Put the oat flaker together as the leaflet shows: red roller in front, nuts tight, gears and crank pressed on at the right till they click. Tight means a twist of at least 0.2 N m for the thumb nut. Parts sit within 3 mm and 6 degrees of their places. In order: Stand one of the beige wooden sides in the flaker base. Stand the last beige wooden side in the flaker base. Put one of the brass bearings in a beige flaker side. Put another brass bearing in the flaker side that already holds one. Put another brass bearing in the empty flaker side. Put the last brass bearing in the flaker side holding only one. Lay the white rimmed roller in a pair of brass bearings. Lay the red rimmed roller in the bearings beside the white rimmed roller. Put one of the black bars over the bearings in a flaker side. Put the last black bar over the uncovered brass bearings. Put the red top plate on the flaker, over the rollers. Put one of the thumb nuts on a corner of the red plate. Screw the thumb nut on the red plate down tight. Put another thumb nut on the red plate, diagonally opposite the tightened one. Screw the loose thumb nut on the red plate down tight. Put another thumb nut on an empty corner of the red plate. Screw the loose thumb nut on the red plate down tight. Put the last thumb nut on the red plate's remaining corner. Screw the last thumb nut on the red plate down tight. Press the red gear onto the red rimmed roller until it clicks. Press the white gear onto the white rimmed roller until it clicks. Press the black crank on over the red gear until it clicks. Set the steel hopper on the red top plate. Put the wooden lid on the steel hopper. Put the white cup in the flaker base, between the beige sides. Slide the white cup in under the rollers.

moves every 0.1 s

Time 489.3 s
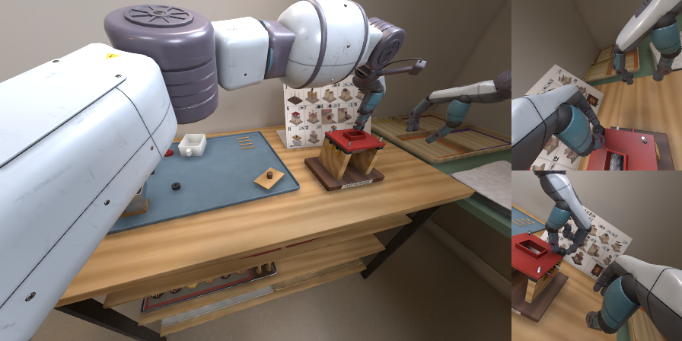C539 R632565378494599510478489597045t522525653i529590655m506591654e673541241 L590565393499600500436500423007t521461653i523423655m509446581e472514319

hold
L500500500500502501500
L500500500500503501500
L500500501500504500500
L500500501500505500500
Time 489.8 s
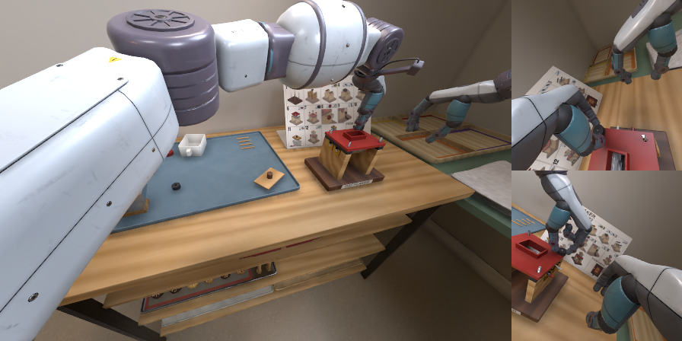C539 R632565378494599510478489597045t522525653i529590655m506591654e673541241 L590565393499600500433499426007t522462653i524423655m509445579e472515319

L500500500500505500500
L500500500500505500500
L500500500500505500500
L500500500500505500500
L500500500500505500500
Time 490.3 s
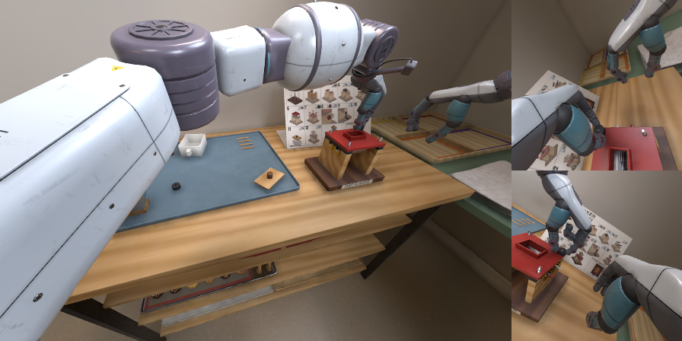C539 R632565378494599510478489597045t522525653i529590655m506591654e673541241 L590565393499600501427500432008t524462653i523423655m509445579e472517319

L500500500500505500500
hold
Lt499469488m500499499
hold
hold
L500500499499503500500
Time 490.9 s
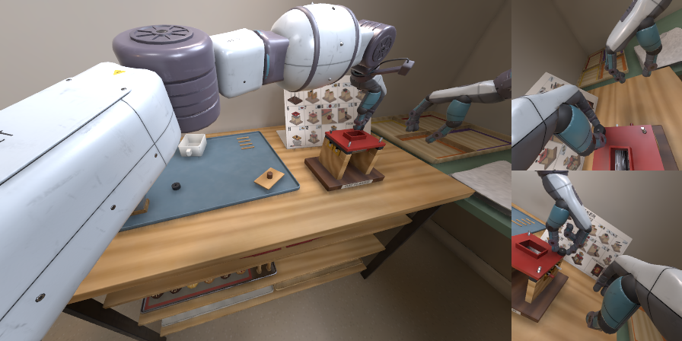C539 R632565378494599510478489597045t522525653i529590655m506591654e673541241 L590565393499600501425500434008t524462653i523423655m509444579e472518320

L500500499499505500500
L501500500500505500500
L501500500500505500500
L501500499500505500500
L501500499500506500500t498470489
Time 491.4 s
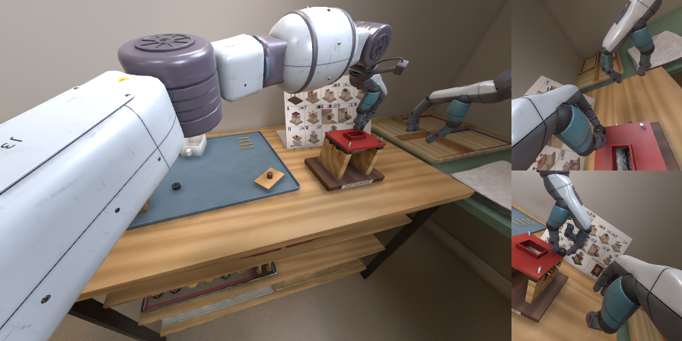C539 R632565378494599510478489597045t522525653i529590655m506591654e673541241 L590565393499600500420499440008t524462653i523423655m509444579e472520320

L500500499500506500500
L500500499500505500500
L501500499500504500500
hold
L501500499499503500500
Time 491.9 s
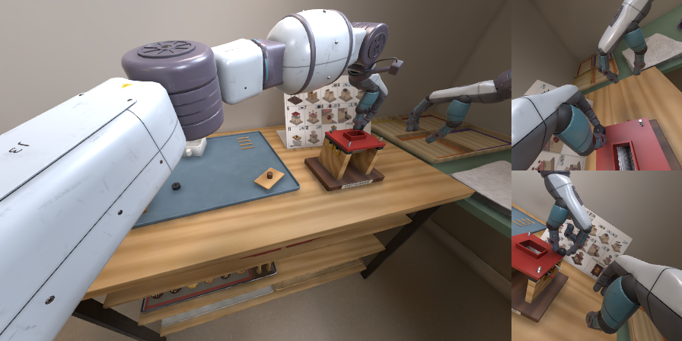C539 R632565378494599510478489597045t522525653i529590655m506591654e673541241 L590565393499600501416500446008t525462653i523423655m509444579e472522320

hold
L500500498500503500500t496470488i506533486
hold
hold
hold
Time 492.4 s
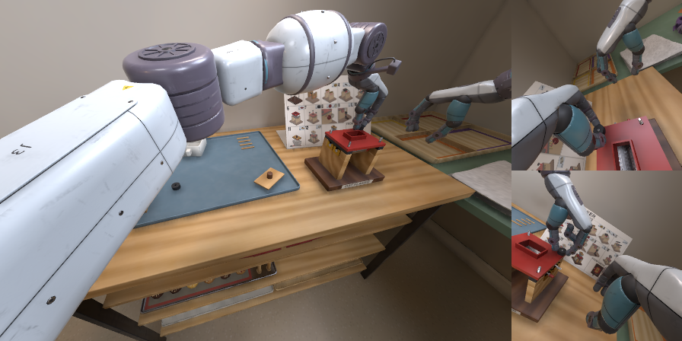C539 R632565378494599510478489597045t522525653i529590655m506591654e673541241 L590565393499600501415500448008t524461653i524423655m509444579e472522320

L501500499
hold
L500500499500500500500
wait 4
Lt496480493i503522492
Lt499495499i501505499
Lt500501500i501500500
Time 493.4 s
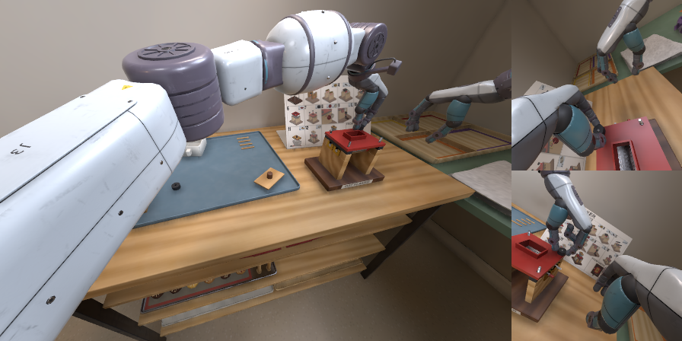C539 R632565378494599510478489597045t522525653i529590655m506591654e673541241 L590565393499600501415500447009t524462653i523422655m509444579e472522320

L500500500i501500500
L500500500t500501500i500500499
hold
Lt500503500i500497500
Lt498508500i499493500m500501505
Lt498509500i499492500m500502509
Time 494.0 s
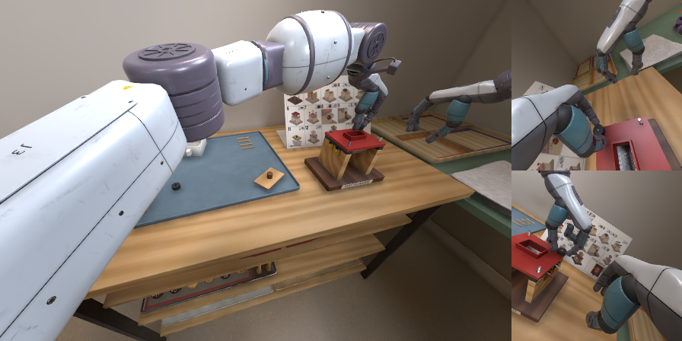C539 R632565378494599510478489597045t522525653i529590655m506591654e673541241 L590565393499600501415500448016t524467653i523417655m509444579e472522321

Lt498504500i499496500m500502509
Lm499501508
Lt499499500m499500506
Lm500500503
Lm500499502
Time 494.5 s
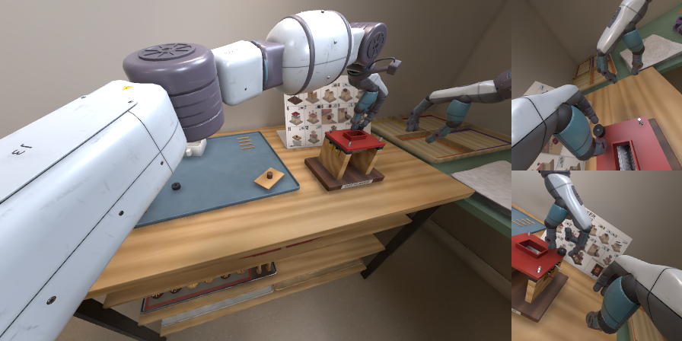C539 R632565378494599510478489597045t522525653i529590655m506591654e673541241 L590565393499600501415500448021t522471653i523413655m509446592e472523321

hold
hold
Re500506502 L500494500
L500487500
L500478499
L498471499
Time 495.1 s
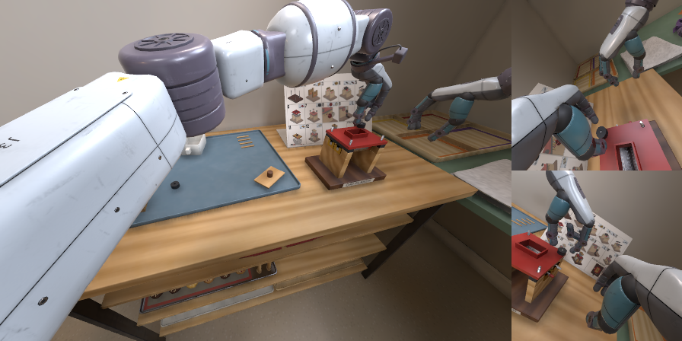C539 R632563377494599510478489597045t522525653i529590655m506591654e673540241 L590558392499600501415500448021t522471653i523413655m508446592e473519319

L494479498500498500500
L488492498500495500500
L476500497500493500500e469491503
L464501495499492499500
L453499491499492499500e444489502
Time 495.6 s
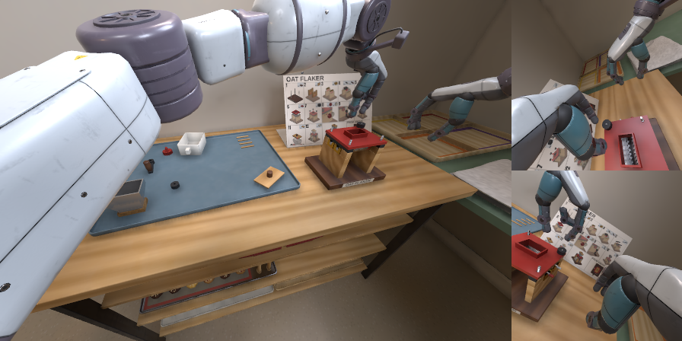C539 R632563377494599510478489597045t522525653i529590655m506591654e672540241 L581553390499600501420500440021t522471653i523413655m508446592e461514320

L448499487499493500500
L447499487499493500500e442490496
L449501489499493500500
L453500490499493500500e452492492
L457500489499492500500
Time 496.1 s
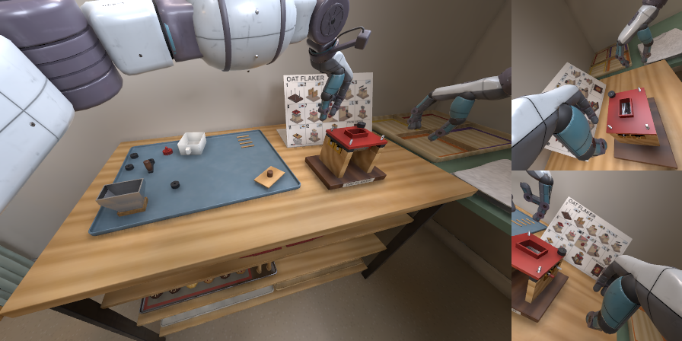C539 R632563377494599510478489597045t522525653i529590655m506591654e673540241 L554552384500600501429501430021t522471653i523413655m508446592e431509317

L458501488499492500500
L458502489499493501500e462494489
L459502491499493501500
L460501492499493500500e465494487
L460503491499493500500
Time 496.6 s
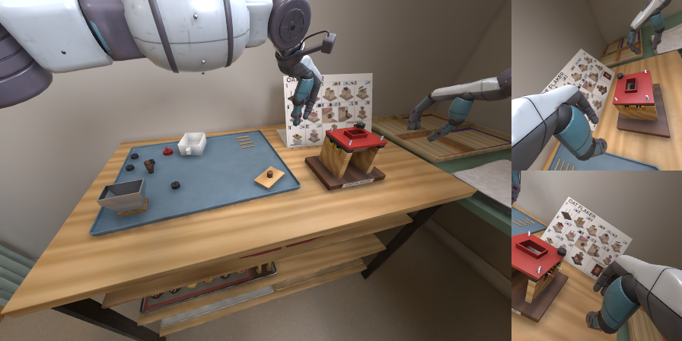C539 R632564377494599510478489597045t522525653i529590655m506591654e673541241 L532554379501600501439501421021t522471653i523413655m508446592e410507312

L459503491499493501500
L459505490499492501500e467498484
L459504490499492500500t500501500
L458503490499493500500
L457503490500493501500i500499500e467499480
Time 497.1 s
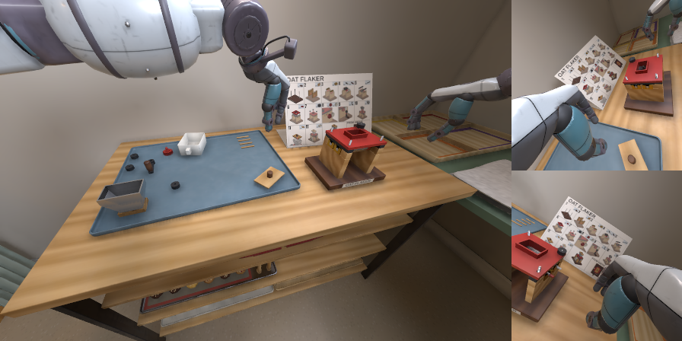C539 R632564377494599510478489597045t522525653i529590655m506591654e673540241 L511556373501600500450501413022t522471653i523413655m508446592e392507303

L458504491500493501500
L461505491499493501500
L462506491499492500500e473502480
L462507490499492500500
L461506489500493501500
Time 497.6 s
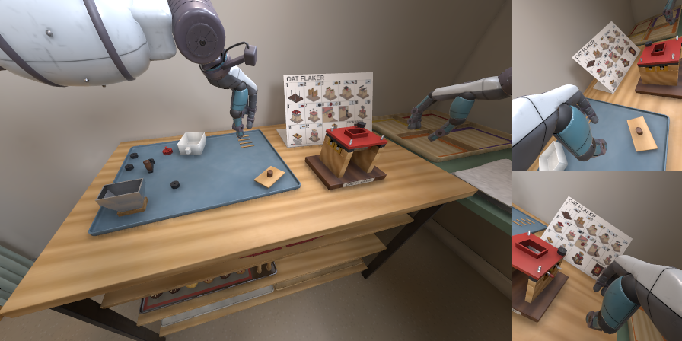C539 R632563377494599510478489597045t522525653i529590655m506591654e673540241 L489557368501600500463500407023t522472653i523412655m508445593e375507291

L459506489500493501500e472503476
L458508489499493500500t499501500i499499500
L460509489499493500500
L462511490499493501500e476507476
L463510491500493501500
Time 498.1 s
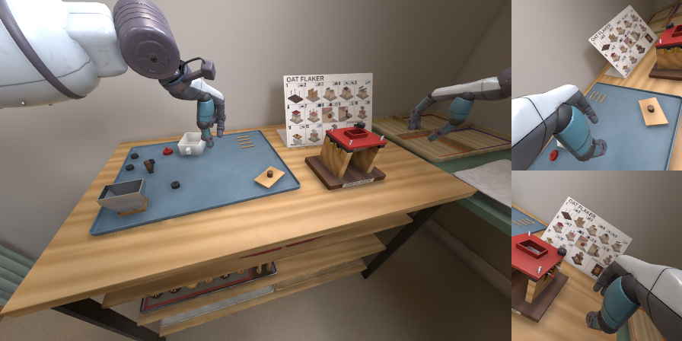C539 R632563377494599510478489597045t522525653i529590655m506591654e673541241 L470562363501600500474500403024t521472653i522411655m508445593e361512278

L464511491500493501500t500501500
L465513490500493500500e480510477
L466517489499494500500
L467520487499494500500
L466524487500494501500e481514474
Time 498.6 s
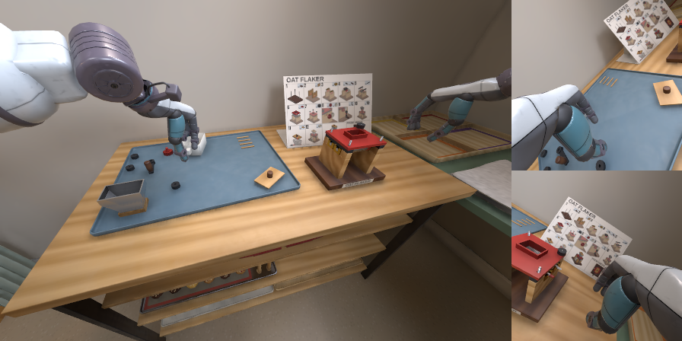C539 R632564377494599510478489597045t522525653i529590655m506591654e673541241 L450571357501600500487500401024t521473653i522411655m508445593e350518265

L467523488500494501500
L472522490500495500500
L478520492500496500500
L485516494499497500500
L490510497
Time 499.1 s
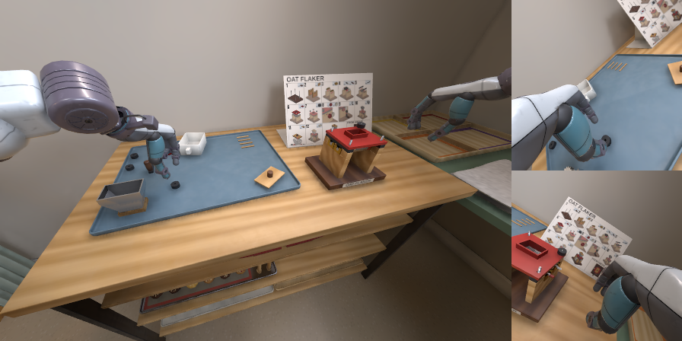C539 R632563377494599510478489597045t522525653i529590655m506591654e673540241 L437581352501600500495500400024t521473653i522411655m508445593e343525254

L495505499500499501500
hold
hold
hold
hold
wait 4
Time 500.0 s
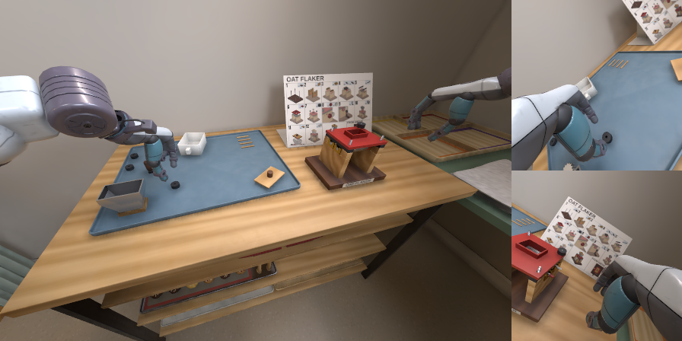C539 R632563377494599510478489597045t522525653i529590655m506591654e673540241 L435582351500600500497500400024t521473653i522411655m508445593e342526253

L500502500
L500505501
L500510502e500500501
L500513502
L500516503
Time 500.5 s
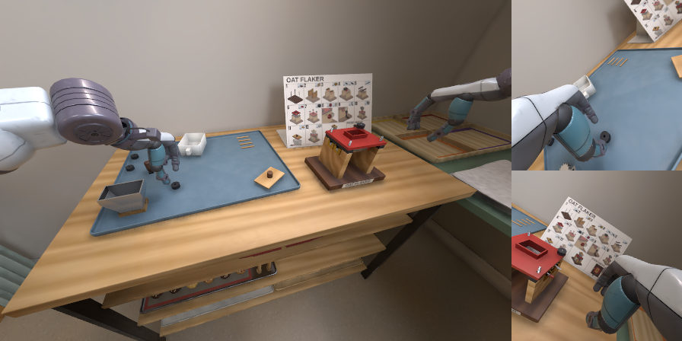C539 R632564377494599510478489597045t522525653i529590655m506591654e673541241 L435587352500600500497500400024t521473653i522411655m508445593e342527254

L500519503
L499519503
L498515503
L499511502
L499506502
